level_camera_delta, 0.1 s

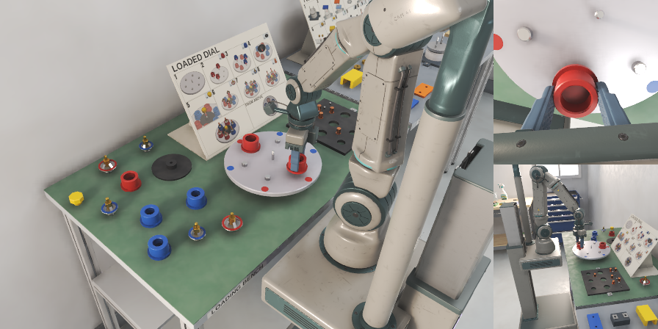R 140 791 955, 1 100 -1, 35 0 93, 47. Base. Camera 885, 0 64 76, 100 0 0

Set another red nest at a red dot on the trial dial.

R500505500500500500490
